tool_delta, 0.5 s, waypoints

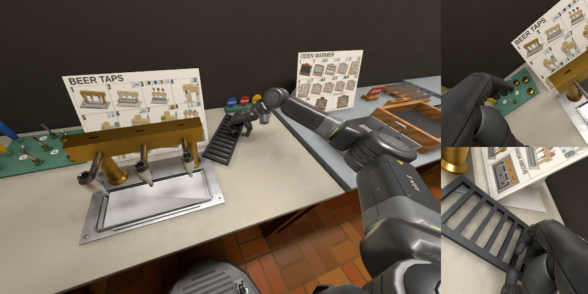R 101 443 484, 0 100 0, -94 0 34, 13, tips 17 27 106, 17 67 108, 6 43 75, -10 40 66, -21 39 60. L -397 95 117, 0 100 0, 29 0 -96, 96, tips 15 12 123, 21 -106 124, 4 -106 125, -13 -107 122, -28 -104 102. Base. Head -17 38. Camera 474, 4 74 68, 100 -5 0

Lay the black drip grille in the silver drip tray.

R499499530500500500501t500500500i500500499m500500500r500500500l500500500 L500500500500500500500
